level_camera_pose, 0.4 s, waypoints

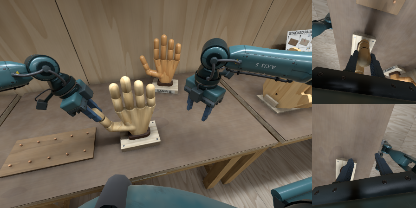R 145 355 334, 0 100 0, 63 0 -78, 56. L -208 365 331, 37 93 8, -23 1 97, 30. Base. Camera 556, 0 69 73, 100 0 0
R536589334500600500563500422056 L448591333537593508477501597030 B500500500

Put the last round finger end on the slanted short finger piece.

L448592333537593508477501597001
